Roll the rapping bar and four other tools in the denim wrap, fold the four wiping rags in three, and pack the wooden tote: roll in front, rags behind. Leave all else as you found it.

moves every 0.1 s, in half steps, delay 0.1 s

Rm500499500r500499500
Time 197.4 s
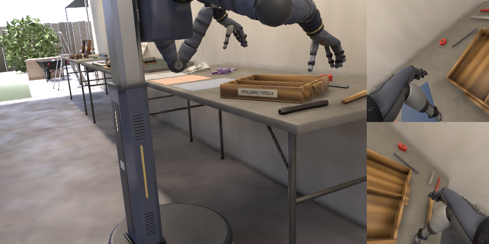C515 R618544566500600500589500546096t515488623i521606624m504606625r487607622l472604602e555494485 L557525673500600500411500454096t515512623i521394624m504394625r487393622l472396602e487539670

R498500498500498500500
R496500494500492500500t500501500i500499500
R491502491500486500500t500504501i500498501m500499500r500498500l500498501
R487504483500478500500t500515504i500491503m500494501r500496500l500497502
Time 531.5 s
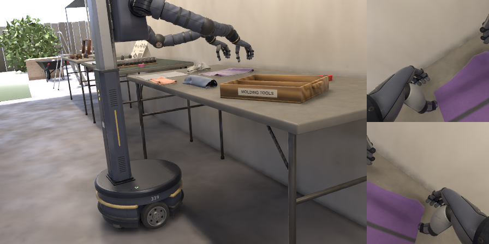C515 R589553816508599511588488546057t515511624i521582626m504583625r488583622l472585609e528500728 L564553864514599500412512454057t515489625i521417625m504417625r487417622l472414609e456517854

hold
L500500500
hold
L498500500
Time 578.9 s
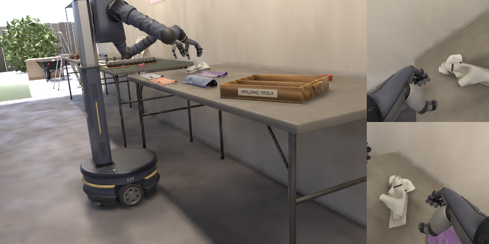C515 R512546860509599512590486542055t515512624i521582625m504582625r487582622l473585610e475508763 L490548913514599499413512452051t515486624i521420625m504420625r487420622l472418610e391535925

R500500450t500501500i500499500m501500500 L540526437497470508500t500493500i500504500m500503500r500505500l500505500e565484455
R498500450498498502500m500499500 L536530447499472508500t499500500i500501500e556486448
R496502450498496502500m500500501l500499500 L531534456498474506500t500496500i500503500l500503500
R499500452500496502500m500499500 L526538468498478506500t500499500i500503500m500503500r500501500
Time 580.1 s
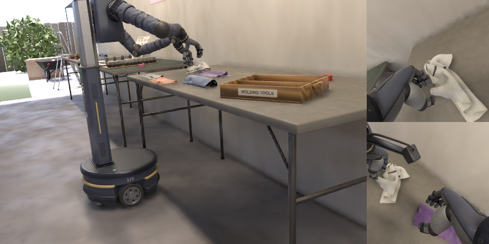C515 R512546839506599511588490546053t515513624i521581625m504581625r487582622l473583610e469500743 L503562894504600499435502424035t515477624i521427625m504427626r487426622l472424610e411531906

L498506502
L498512502t500499500m500501499r500501500l500501500
L496520502t500499500i500501500
L496526500m500501500
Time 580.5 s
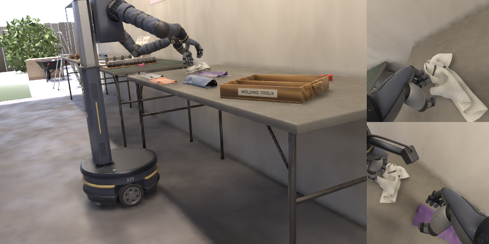C515 R512546838506599511588490546053t515513624i521581625m504581625r487582622l473583610e469500742 L502564894504600499435502424037t515479624i521427625m504427626r487426622l472424610e410531906

L496530500
L496528502
L498520502
L500512500
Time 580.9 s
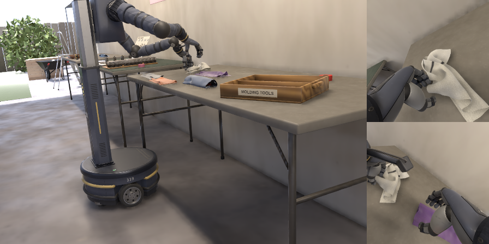C515 R512546838506599511588490546053t515513624i521581625m504581625r487582622l473583610e469500742 L502569895504600499435502424036t515478624i521428625m504428625r487427622l472425610e409533905

hold
hold
hold
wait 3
L502498500
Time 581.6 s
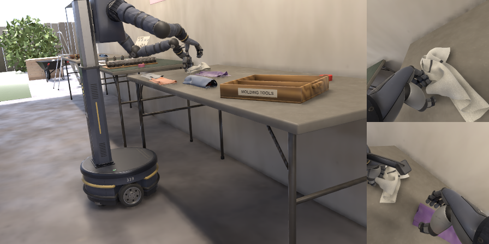C515 R512546838506599511588490546053t515513624i521581625m504581625r487582622l473583610e469500742 L502571895504600499435502424036t515478624i521428625m504428625r487427622l472425610e408533905

hold
hold
hold
Lt500499500m500501500r500506500l500506500
Lt500494499i500502500m500502499
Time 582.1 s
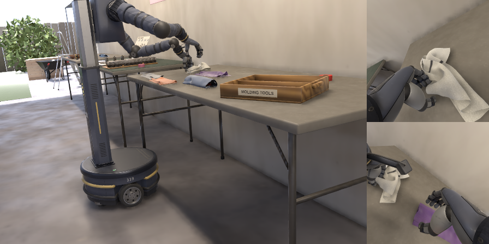C515 R512546838506599511588490546053t515513624i521581625m504581625r487582622l473583610e469500742 L502571895504600499435502424036t515478624i521428625m504428625r487427622l472425610e409533905

Lt500497500i500503500m500504500r500503500l500501500
Lt500497500i500502500m500501500r500502500l500502500
Lt500492498i500505499m500503499r500502500l500503500
Lt500499500i500501500m500501500r500503500
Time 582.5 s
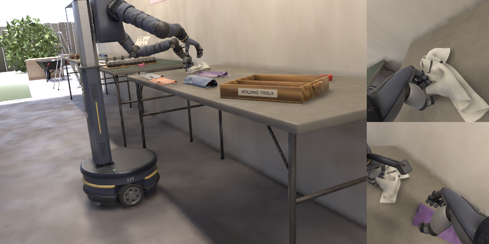C515 R512546838506599511588490546053t515513624i521581625m504581625r487582622l473583610e469500742 L502571895504600499435502424029t515474624i521430625m504430625r487432622l472430610e409533905

Lt500496499i500503500m500502500r500503500l500503499
Lt500500502i500502501m500504501l500501499
Lt500499501i500504500r500505500l500504500
Lt500498501i500504500m500505500r500504500
Lt500495500i500505500m500506500r500505500l500505500
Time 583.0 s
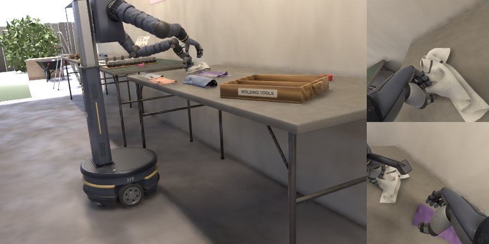C515 R512546838506599511588490546053t515513624i521581625m504581625r487582622l473583610e469500742 L502571895504600499435502424021t515470624i521434625m504435626r487436622l472434609e409533905

Li500504500r500504500l500505500
Lt500495500i500505500m500505500r500505500l500506500
Lt500495500i500505500m500506500r500505500l500505500
Lt499495500i500505500m500506500r500505500l500506500
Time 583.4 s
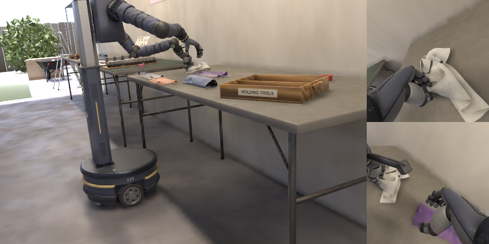C515 R512546838506599511588490546053t515513624i521581625m504581625r487582622l473583610e469500742 L502571895504600499435502424010t516466625i521440625m504441626r487442622l472441609e409533905

Lt499495500i500505500m500506500r500506500l500506500
Lt500495500i500505500m500506500r500506500l500506500
Lt500494500i500506500m500506500r500506500l501505500
Lt500492499i500507499m500506499
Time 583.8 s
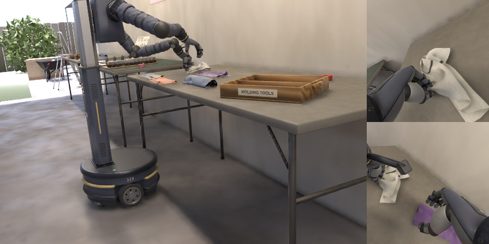C515 R512546838506599511588490546053t515513624i521581625m504581625r487582622l473583610e469500742 L502571895504600499435502424000t515461625i521445626m504448626r487449622l472448609e409533905

Lt500495499i500508498
Lt501489496m501506497
Lt502482494i499510496m501507496
Lt502476491i498512495m501508496
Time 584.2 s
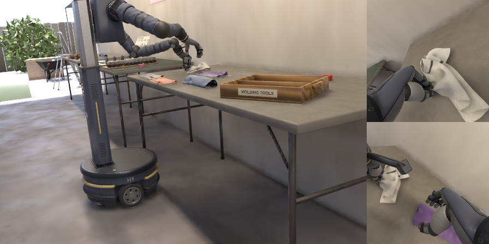C515 R512546838506599511588490546053t515513624i521581625m504581625r487582622l473583610e469500742 L502571895504600499435502424000t515462626i522448626m503450627r487453622l473451609e409533905

L498500502m501508496
L498496502
L500488502
L500480502500502498500
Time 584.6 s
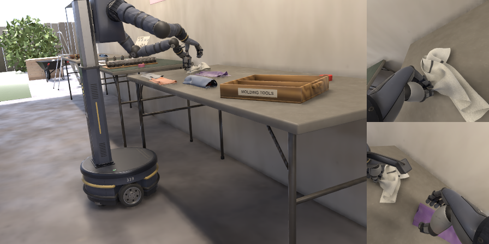C515 R512546838506599511588490546053t515513624i521581625m504581625r487582622l473583610e469500742 L502570895504600499435502424000t515461626i521446626m503450627r487453622l473451609e408533905

L500476502500504498500
L502476504500508496500
L504476506500512494500
L507480508497514492500
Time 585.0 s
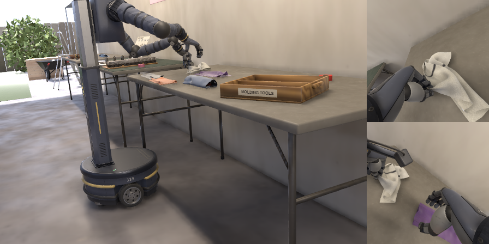C515 R512546838506599511588490546053t515513624i521581625m504581625r487582622l473583610e469500742 L502565895506600499432503427000t515461626i521446626m503450627r487453622l473451609e408533907

L507480510497514490500
L507480510497514490500
L507478508497514490500
L507478508499514490500
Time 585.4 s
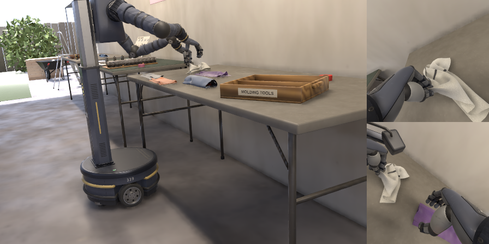C515 R512546838506599511588490546053t515513624i521581625m504581625r487582622l473583610e469500742 L504561897512599496425507434000t515461626i521446626m503450627r487453622l473451609e406533911

L506478506499514490500
L507478508497514492500e494494527
L507478508497514492500
L509480507497514492500
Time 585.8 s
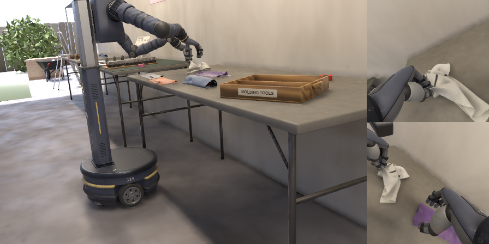C515 R512546838506599511588490546053t515513624i521581625m504581625r487582622l473583610e469500742 L506556898518598493419511442000t515461626i521446626m503451627r487453622l473451609e404533916

L509482507495516492500
L509480509495516492500
L509478509495514492500
L509480509493514492500
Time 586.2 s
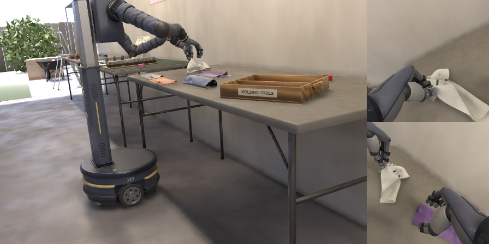C515 R512546838506599511588490546053t515513624i521581625m504581625r487582622l473583610e469500742 L508552900523597489414514451000t515461626i521446626m503451627r487453622l473451609e403531921

L511480509493514492500
L511480509493514492500
L509482509494514494500
L509482507494516494500
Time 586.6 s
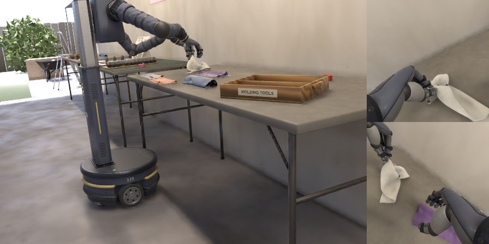C515 R512546838506599511588490546053t515513624i521581625m504581625r487582622l473583610e469500742 L510548902526595482410517460000t515461626i521446626m503451627r487453622l473451609e402530925

L511482509495514492500
L511482509495514492500
L507484508496512494500
L504488506496508496500
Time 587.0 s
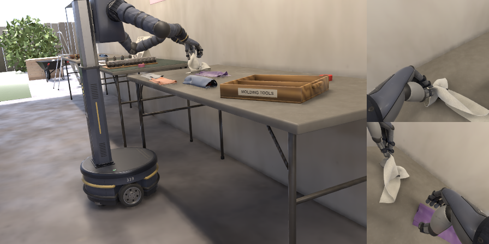C515 R512546838506599511588490546053t515513624i521581625m504581625r487582622l473583610e469500742 L513544903528593475407520469000t515460626i521446626m503450627r487453622l473451609e402528929

L502494504
hold
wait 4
L500502498
hold
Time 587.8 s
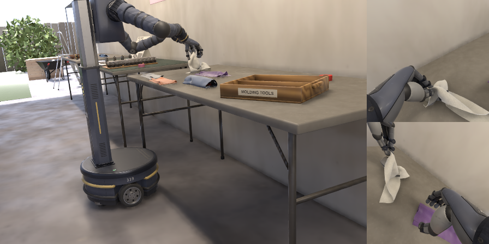C515 R512546838506599511588490546053t515513624i521581625m504581625r487582622l473583610e469500742 L513543904529592473407521471000t515460626i521446626m503450627r487453622l473451609e402527930

hold
hold
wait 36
R497502508500496500500t500501500i500499500r500499500 L502500500500502500500
R491504517500492500500 L504500500500506500500
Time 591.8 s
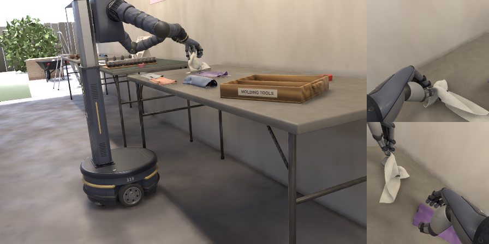C515 R512546838506599511588490546053t515513624i521581625m504581625r487582622l473583610e469500742 L513543903529592473407521471000t515460626i521446626m503450627r487453622l473451609e402527930

R484506529498486500500m500499500 L510500499500510502500
R479506540496480500500t500501500m500500501r500499500 L516500501502512502500
R475508546496476502500m500499500 L518502499502514500500
R475510548494474502500t500501500l500499500 L518502499500516500500
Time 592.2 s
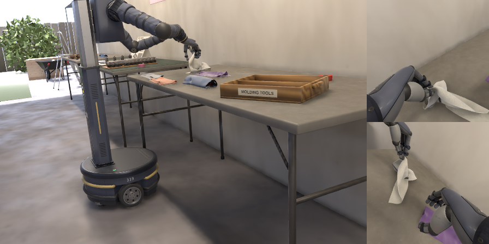C515 R508547845504599509582491557052t515513624i521580625m504580626r487581622l473583610e471501746 L515543903526593472404520478000t515460626i521446626m503450627r487453622l473451609e404525931

R476514550494474500500i500499500e519506539 L518502499500516502500
R478514552496476500500 L518502501502516502500
R486516553496478500500 L518502501502516502500
R492516553496482500500 L520502501502516500500
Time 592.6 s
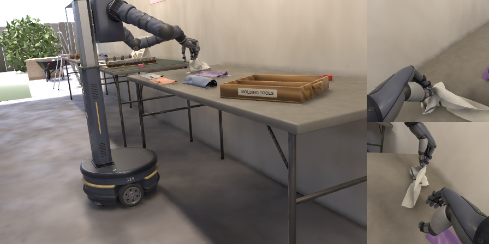C515 R503550856502600506570494571050t515514624i521579625m504580625r488580622l473582610e474503754 L519544903521593470402519490000t515460626i521446626m503450627r487453622l473451609e408521932

R498516552496484500500 L518502501502516502500
R498518552496484500500 L518502501500516502500
R498520548496484500500 L518500501500516502500
R501516544498486500500 L516502501502514500500
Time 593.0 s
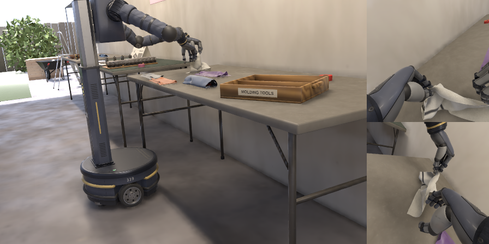C515 R502554867501600503561497579050t515514624i521579625m504580625r488580622l473582610e478506764 L523544903516594469402518502000t515460626i521446626m503450627r487453622l473451609e413517931

R500512532498490500500 L512500499502510500500
R499508520498494498500 L506500500500506500500
R499502510
L500498500
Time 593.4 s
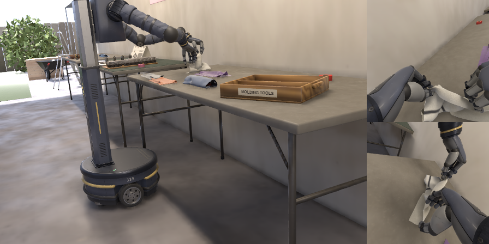C515 R503557873501600501555499583050t515514624i521579625m504580625r488580622l473582610e479507772 L525545903514594468402517509000t515460626i521446626m503450627r487453622l473451609e416514930

hold
hold
hold
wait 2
R500500498
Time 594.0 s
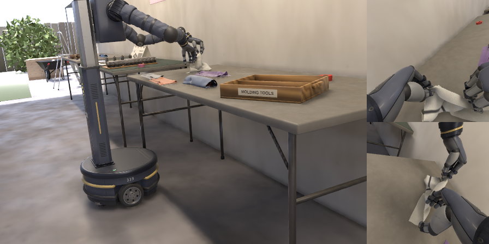C515 R503556873501600501555498583050t515514624i521579625m504580625r488580622l473582610e479507772 L525544903514594468402518509000t515460626i521446626m503450627r487453622l473451609e416514930

hold
hold
hold
hold
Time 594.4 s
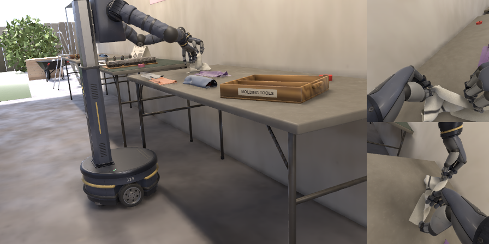C515 R503556873501600501555498583050t515514624i521579625m504580625r488580622l473582610e479507772 L525544903514594468402518509000t515460626i521446626m503450627r487453622l473451609e416514930

hold
R498502502
R494506506
R487512511
R485516513500498502500
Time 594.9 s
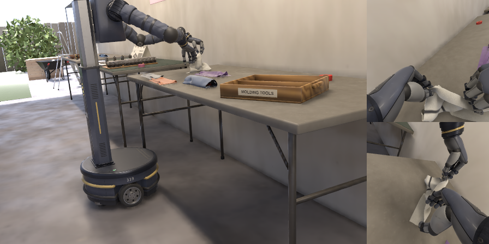C515 R502557874501600501555498583050t515514624i521579625m504580625r487580622l473582610e479508772 L525544903514594468402518509000t515460626i521446626m503450627r487453622l473451609e416514930

R487522513
R493526513
R499528510
R503528508e499506512
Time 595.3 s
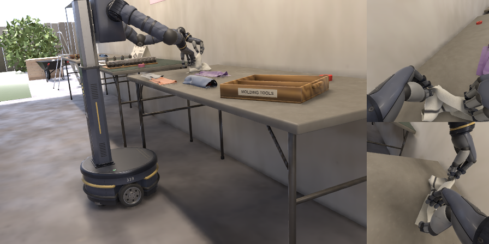C515 R500562877500600501555499584050t515514624i521579625m504580625r488580622l473582610e478510775 L525544903514594468402518509000t515460626i521446626m503450627r487453622l473451609e416514930

R506528506
R512524503
R514520499
R514516497
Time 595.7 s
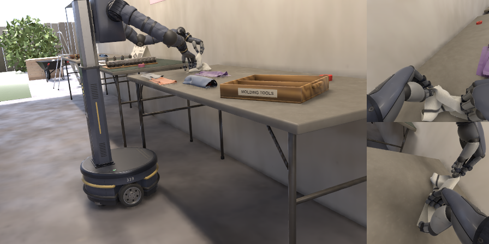C515 R502568878500600501555499584050t515514624i521579625m504580625r488580622l473582610e477511777 L525544903514594468402518509000t515460626i521446626m503450627r487453622l473451609e416514930

R512512495
R508508497
hold
hold
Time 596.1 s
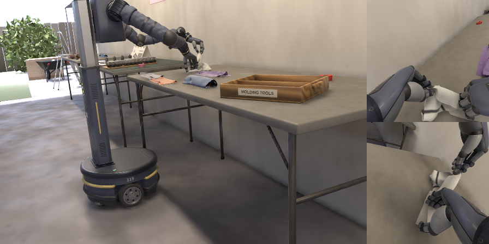C515 R504570877500600501555499584050t515514624i521579625m504580625r488580622l473582610e477512777 L525544903514594468402518509000t515460626i521446626m503450627r487453622l473451609e416514930

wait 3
R500500500500500498500
R498500502498502496500
R498502502496502494500
R498500502495500490500
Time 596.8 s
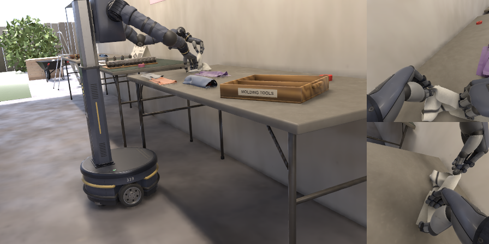C515 R504570877502600500555499583050t515514624i521579625m504580625r488580622l473582610e477512777 L525544903514594468402518509000t515460626i521446626m503450627r487453622l473451609e416514930

R498500502495500490500
R500500502493500490500
R500500502493500488500
R500498502495500488500
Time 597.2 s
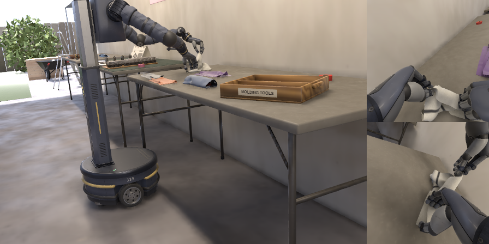C515 R504570877509599496555498583050t515514624i521579625m504580625r487580622l473582610e477513779 L525544903514594468402518509000t515460626i521446626m503450627r487453622l473451609e416514930

R500500502497500492500
R500500502498500496500
hold
R500500500
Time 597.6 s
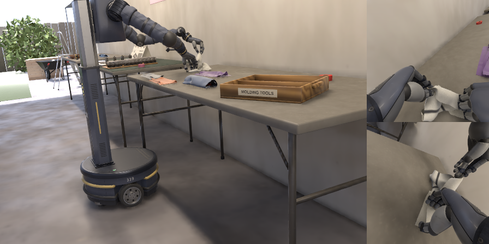C515 R504570878514599494555497583050t515514624i521579625m504580625r487580622l473582610e476513780 L525544903514594468402518509000t515460626i521446626m503450627r487453622l473451609e416514930

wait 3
R500504498
R502506500
R502508500
R500506500
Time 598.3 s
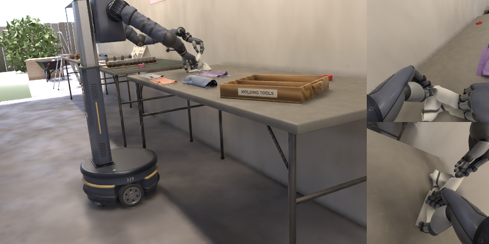C515 R504571877514599494555497583050t515514624i521579625m504580625r487580622l473582610e476514780 L525544903514594468402518509000t515460626i521446626m503450627r487453622l473451609e416514930

R500508498
hold
hold
R502508498
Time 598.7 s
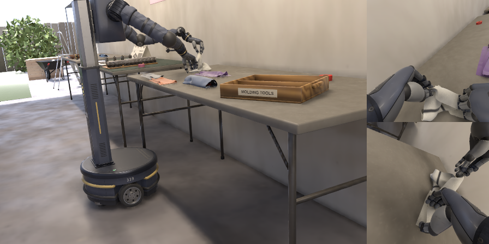C515 R504572878514599494555497583050t514514624i521579625m504579625r488580622l473582610e476514781 L525544903514594468402518509000t515460626i521446626m503450627r487453622l473451609e416514930

Rt501500501
Rt501502500r500495500l500495500
Rt501508500i500496500m500498500r500494500
R500510496t501515498i500492499m500496499
R500508496t502518497i500491499m500495499r500497500l500498500
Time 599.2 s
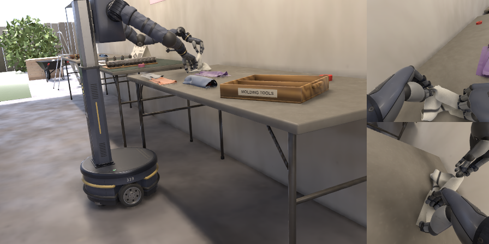C515 R504572878514599493555498583046t514516624i521577625m504579625r488575622l473577610e476514781 L525544903514594468402518509000t515460626i521446626m503450627r487453622l473451609e416514930

R500508496t502516497i500492499m500494499r500496500l500496500
R500506496502500498500t502511498i500493499m500494500r500495500l500495500
R498508496i500493499m500495500r500495500l500495500
R498508496t500505499i500493499m500495500r500495500l500495500
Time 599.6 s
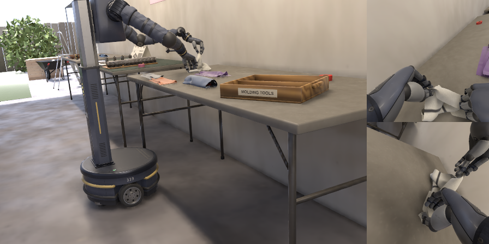C515 R505572877515599494555496583020t516535621i521568624m504572624r488570622l473573610e476514780 L525545903514594468402518509000t515460626i521446626m503450627r487453622l473451609e416514930

R498508496t500504500i500494500m500496500r500496500l500496500
R498508494t500504500i500495500m500496500r500496500l500496500
Rt500504500i500495500m500496500r500497500l500496500
R496510494t500504499i500494499m500496500r500496500l500496500
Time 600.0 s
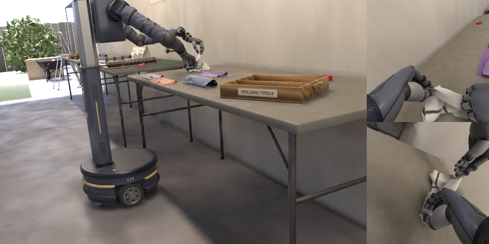C515 R504572877516599495555496583011t516540621i521564624m504567624r488565622l473568610e476514779 L525544903514594468402518509000t515460626i521446626m503450627r487453622l473451609e416514930

R495510492t500504499i500494499m500496500r500496500l500496500
Rt500504499i500494499m500496500r500496500l500497500
R498510494l500497500
R498510494t500503499i500495499m500496499r500497500
